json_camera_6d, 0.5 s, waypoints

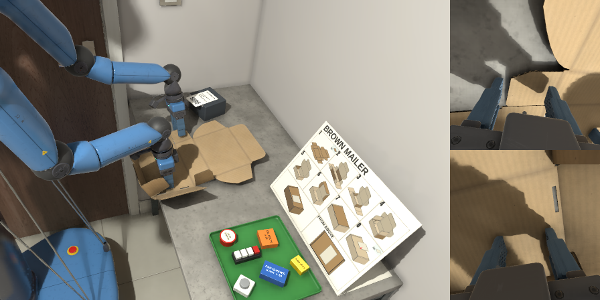R -199 98 1234, 0 72 69, 37 64 -67, 56. L -182 -81 1425, 7 88 47, 41 41 -82, 60. Base. Camera 1726, 9 -74 -66
{"right": {"position": [-0.199, 0.098, 1.234], "rotation": [0.930, -0.253, 0.267, 0.368, 0.644, -0.671], "gripper": 0.056}, "left": {"position": [-0.182, -0.081, 1.425], "rotation": [0.910, -0.252, 0.330, 0.409, 0.407, -0.817], "gripper": 0.060}, "base": [0.000, 0.000, 0.000]}

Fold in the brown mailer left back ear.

{"right": {"position": [-0.199, 0.107, 1.241], "rotation": [0.930, -0.259, 0.262, 0.369, 0.645, -0.669], "gripper": 0.056}, "left": {"position": [-0.176, -0.084, 1.401], "rotation": [0.910, -0.255, 0.327, 0.409, 0.412, -0.814], "gripper": 0.056}, "base": [0.000, 0.000, 0.000]}
